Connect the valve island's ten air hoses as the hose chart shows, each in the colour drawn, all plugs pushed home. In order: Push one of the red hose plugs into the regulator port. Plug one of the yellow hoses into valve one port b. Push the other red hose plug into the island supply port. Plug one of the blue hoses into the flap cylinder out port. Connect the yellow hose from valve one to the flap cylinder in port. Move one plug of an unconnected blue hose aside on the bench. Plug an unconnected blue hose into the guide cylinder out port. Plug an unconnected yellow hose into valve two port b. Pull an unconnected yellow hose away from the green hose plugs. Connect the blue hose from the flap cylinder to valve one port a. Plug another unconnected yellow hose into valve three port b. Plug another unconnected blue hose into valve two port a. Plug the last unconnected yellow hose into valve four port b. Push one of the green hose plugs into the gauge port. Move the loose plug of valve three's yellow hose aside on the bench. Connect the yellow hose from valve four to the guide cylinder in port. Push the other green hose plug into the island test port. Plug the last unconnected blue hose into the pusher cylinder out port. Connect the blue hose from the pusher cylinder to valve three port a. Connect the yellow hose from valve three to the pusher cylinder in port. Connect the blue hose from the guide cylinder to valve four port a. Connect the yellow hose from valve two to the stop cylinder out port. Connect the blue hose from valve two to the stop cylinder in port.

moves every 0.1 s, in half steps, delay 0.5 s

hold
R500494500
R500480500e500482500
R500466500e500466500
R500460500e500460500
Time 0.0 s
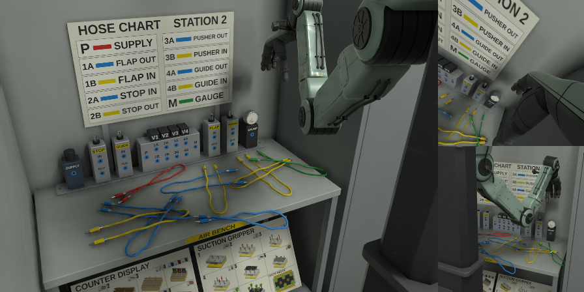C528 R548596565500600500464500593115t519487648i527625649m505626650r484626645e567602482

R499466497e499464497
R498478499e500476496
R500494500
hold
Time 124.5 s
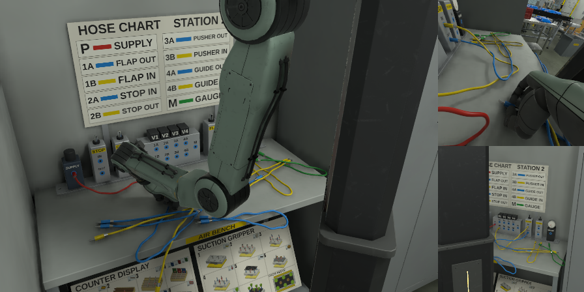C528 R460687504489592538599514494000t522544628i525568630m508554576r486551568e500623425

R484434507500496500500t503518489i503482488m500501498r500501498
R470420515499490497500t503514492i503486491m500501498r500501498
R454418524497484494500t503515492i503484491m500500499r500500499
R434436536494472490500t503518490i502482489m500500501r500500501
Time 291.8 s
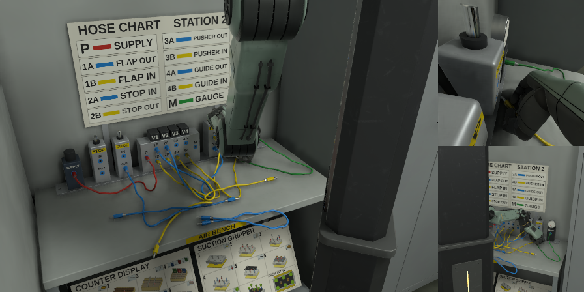C528 R519687576481593532597513521006t522536629i525570631m508553589r486548579e510609465

Rt503528485i505476483
Ri505477484m500500496r500500496
Rt504525486m500500496r500500497
R498512499501500503500t504526486i505476483m500500496r500500497
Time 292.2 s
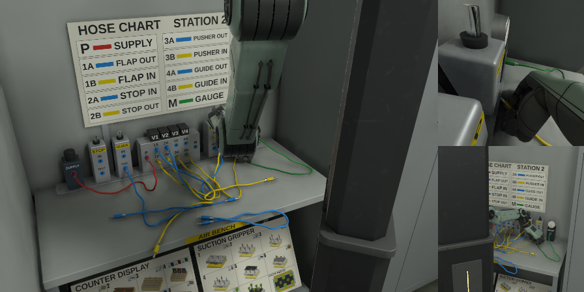C528 R519687576481593531597513521004t522537628i525567630m508553588r486548579e510609466

Ri505475483m500500496r500501497
Rm500500496r500501497
hold
Rt504527485i505474481m500501497r500501497
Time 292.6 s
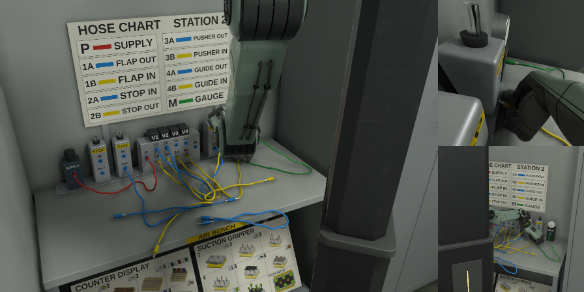C528 R519687576480593532597514521000t522541627i525565630m508553583r486548574e510609465

hold
hold
Rr500502499
hold
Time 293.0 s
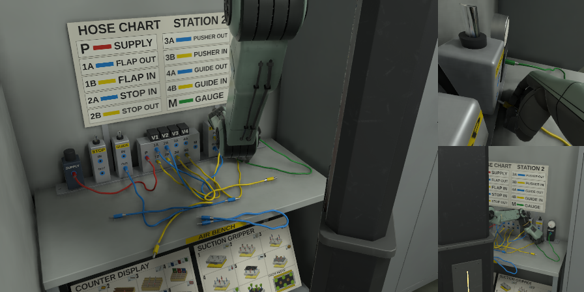C528 R519687576479592533597514521000t522541627i525565631m508553578r486549570e510609465

R499512497
R501504494
R503492486
R504466477i506473480
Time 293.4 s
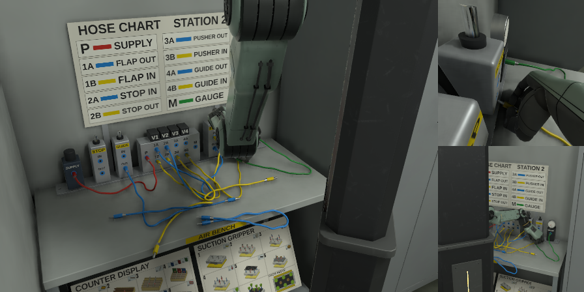C528 R519687576479592533597514521000t522541627i525565631m508554576r486551568e510609465

R501438470500500500500t505528484i506472479
R493416468501498498500
R482408467499496497500
R465414464497496498500
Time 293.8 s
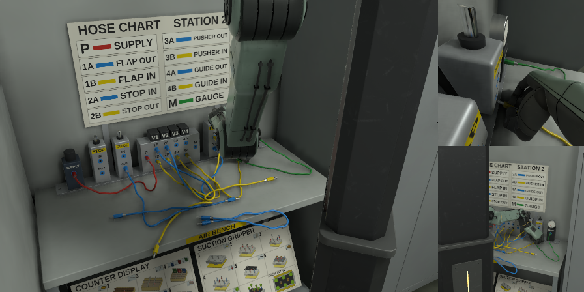C528 R519686575479592532597515521000t522542628i525565632m508554576r486552568e510611463

R447428460497496498500
R422454455498494496500
R400478450498494496500
R389492448498494496500
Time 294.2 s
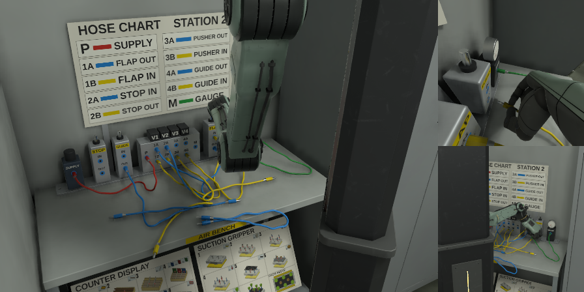C528 R517669568480592532597513522000t521542629i525565633m508554576r486552568e511615453

R387498447498492496500
R386500446498492496500
R385500448498494496500
R385500448498494496500
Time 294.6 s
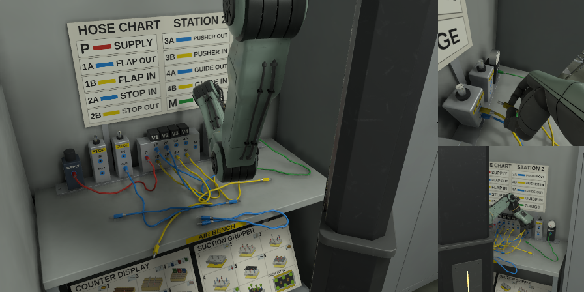C528 R502658558481593530596511526000t521542629i525565633m508554576r486552568e506618447

R385500448498492496500
R385500448498492496500
R385498448498492496500
R386500446498492496500
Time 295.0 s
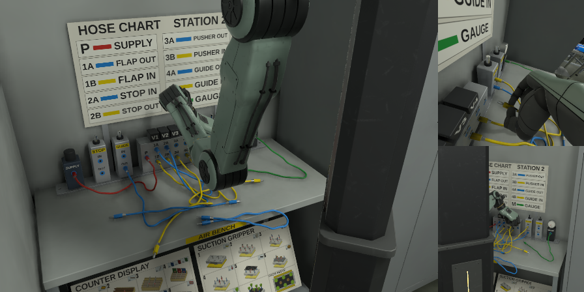C528 R480658548483594529595508530000t521542629i525565633m508554576r486552568e501619443

R389502448498494496500
R401514455498494496500
R414526465499494497500
R436532484498494499500
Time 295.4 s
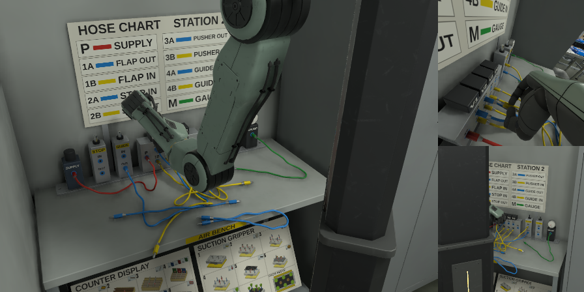C528 R452658535486595527593504536000t521542629i525565633m508554576r486552568e489617441

R457532503
R476524514
R487512518
R493504512500500500500
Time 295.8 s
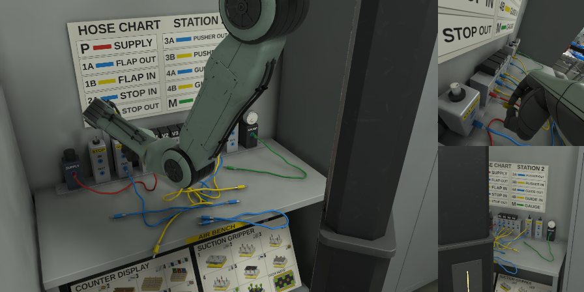C528 R430661525488596526591501540000t521542629i525565633m508554576r486552568e478613441

Rt505527483i506473478
R500500500t504523486i505477482m500501498r500500498
Rt504519490i504480486m500501497r500501497
Rt503515492i503484489r500501498
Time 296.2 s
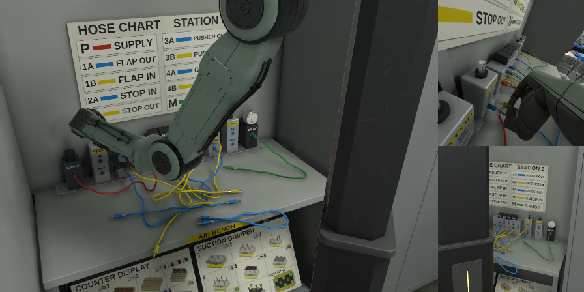C528 R424667527488596525591501542000t521542629i525565633m508554576r486552568e473609444

Rt503514493m500500501r500500501
hold
hold
hold
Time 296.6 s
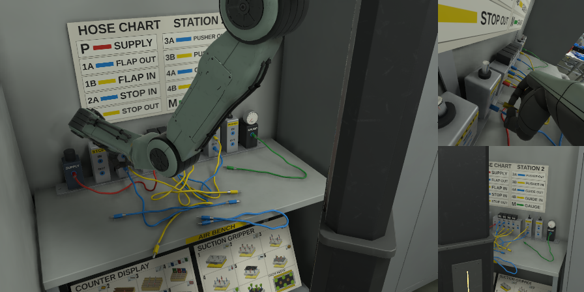C528 R423667528488596525591500542000t521542629i525565633m508555574r486552566e472609444

hold
hold
hold
hold
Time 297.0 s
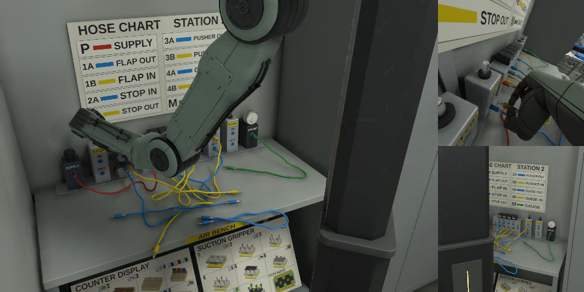C528 R423667528488596525591500542000t521541629i525565633m508555575r486552567e472609444

hold
hold
hold
hold
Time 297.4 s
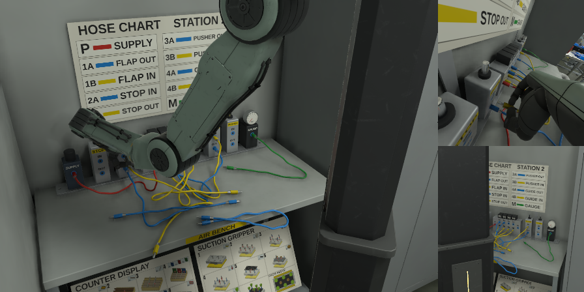C528 R423667528488596525591500542000t521541629i525565633m508555575r486552567e472609444

hold
hold
hold
hold
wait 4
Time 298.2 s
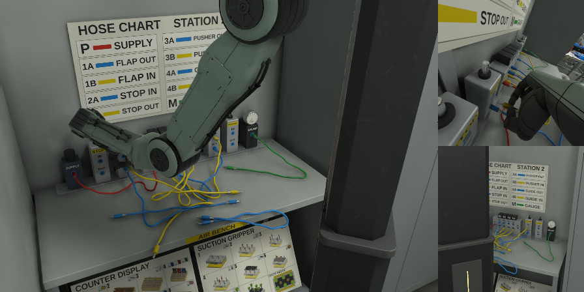C528 R423667528488596525591500542000t521542629i525565633m508555575r486552567e472609444

hold
hold
hold
hold
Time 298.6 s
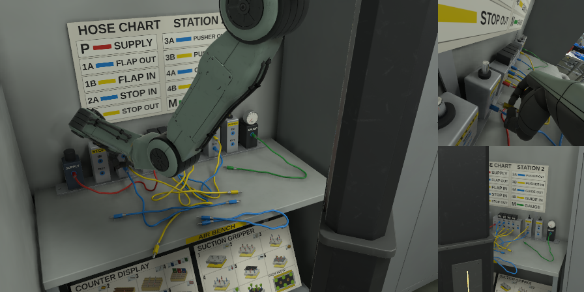C528 R423667528488596525591500542000t521542629i525565633m508555575r486552567e472609444

hold
hold
hold
hold
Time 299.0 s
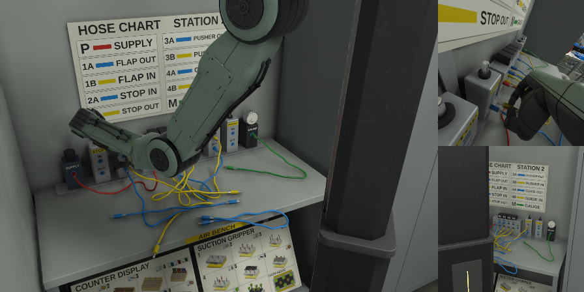C528 R423667528488596525591500542000t521542629i525565633m508555575r486552567e472609444

hold
hold
hold
hold
hold
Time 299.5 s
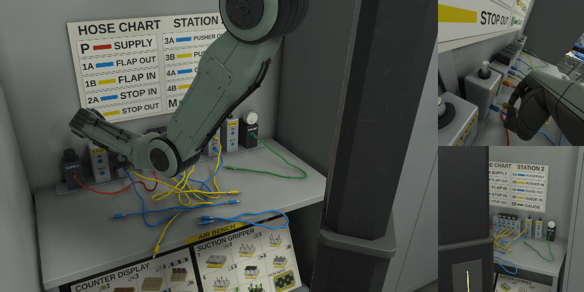C528 R423667528488596525591500542000t521542629i525565633m508555575r486552567e472609444

hold
hold
R495494509500510500500
R493488517500518500500
R495490513500512500500t505517492i504482488m500499501
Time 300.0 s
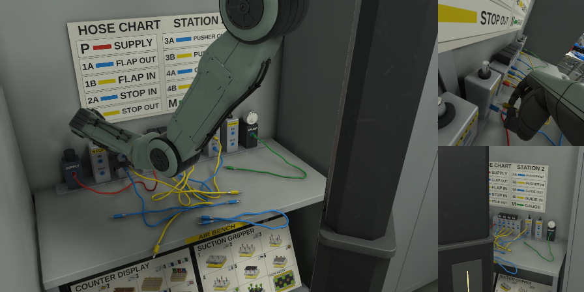C528 R423667528488596525591500542000t521542629i525565633m508555575r486552567e472609444

Ri503482488
R500498500t504514494i503485490
hold
hold
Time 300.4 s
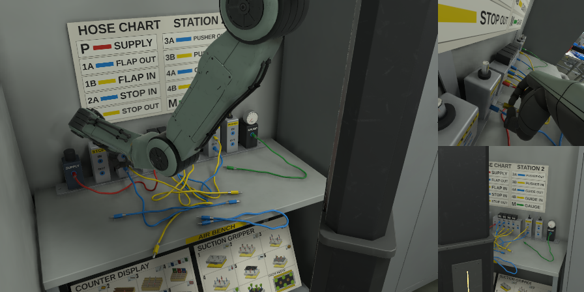C528 R423666529489596526593500537000t521542629i525565633m508555575r486552567e469606447

hold
hold
hold
hold
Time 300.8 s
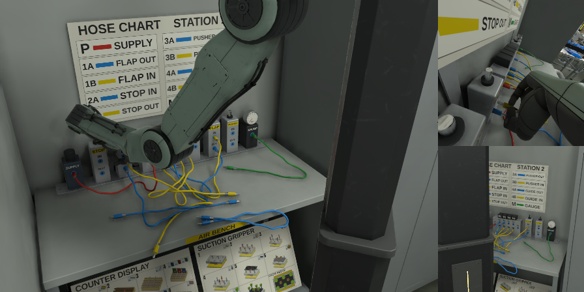C528 R422665530490596526594500534000t521542629i525565633m508554576r486552567e468605448

hold
hold
hold
hold
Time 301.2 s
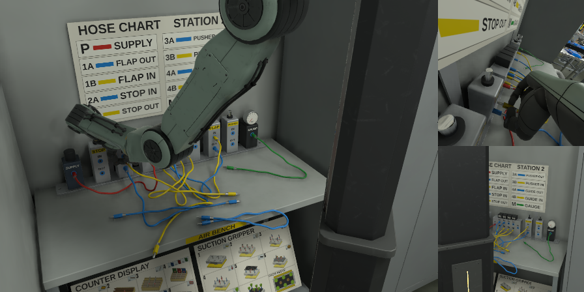C528 R422665530490596526594500534000t521542629i525565633m508554576r486552567e468605448

hold
R500498500503498499500
R500498500504498500500
R499500502
R499500506
R497500510500498500500
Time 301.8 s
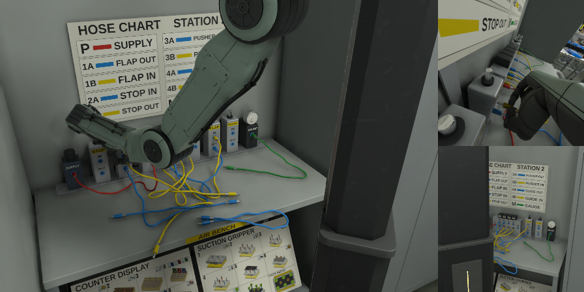C528 R422665530490596526594500534000t521542629i525565633m508554576r486552567e468605448

R494500510
R491498511
R490498513t505515492i503483488
R488498516t505518491i503481486r500499501
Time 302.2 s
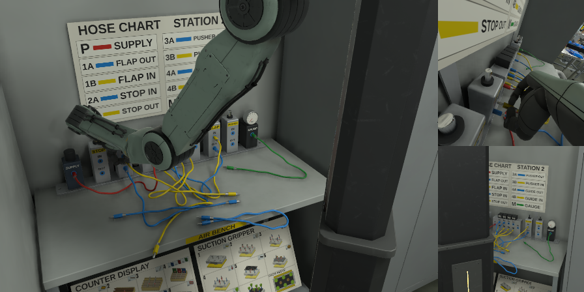C528 R422665531490596528594500535000t521542629i525565633m508554576r486552567e468605448

R485498519t506521489i505478484
R485498519t506523487i505476482
R483498522t506525485i506474480
R480498528t507528483i507472477
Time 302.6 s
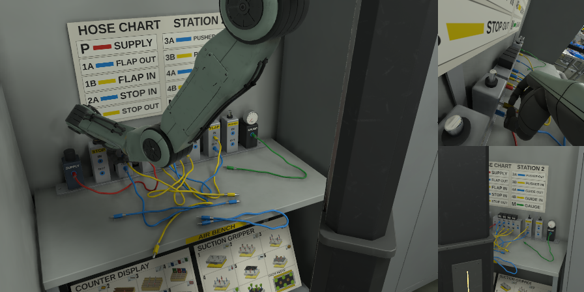C528 R421665532490596527593500536000t521542629i525565633m508554576r486552567e467604449

R478498527t507527483
R481500521
hold
hold
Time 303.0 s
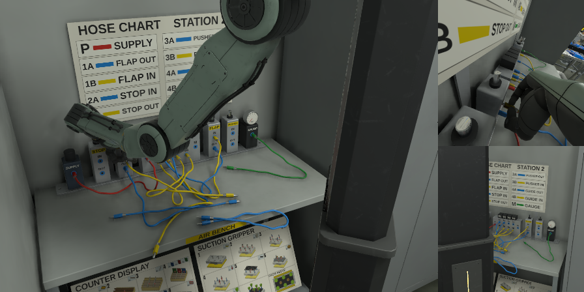C528 R420665534490596527593499536000t520542629i524566633m508554576r486551568e465602451

R494500506500500500500
R502500497t506521489i505477484
R502500497t502508496i502491495
Rt499500499i499500500
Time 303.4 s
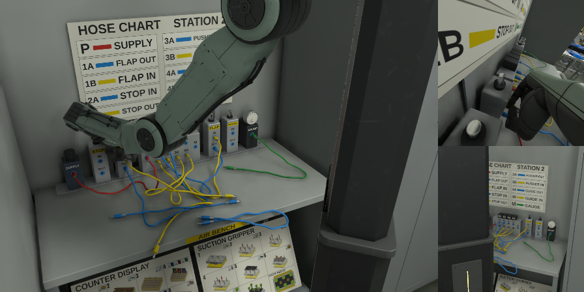C528 R419665535490596527594499535000t518543628i524566633m508554576r486551568e464600453

Rt499499499i499501500
hold
Rt500499500i500501500
Rt500497500i500503499
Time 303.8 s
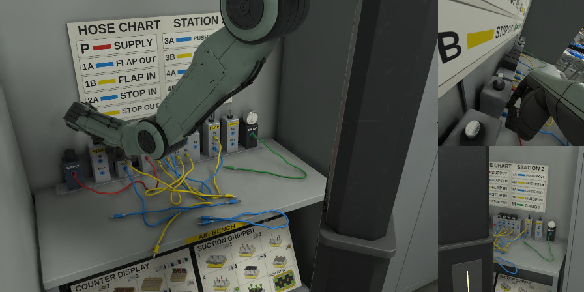C528 R419665535490596528594500535000t519543629i525566633m508554576r486551568e465602451

Rt501493500i499508498m500499504r500499503
R501500498t502495500i499509497m500498508r500498507
Rt503498501i500504499m500498509r500497508
Rt503502501i500500499m500500508r500498507
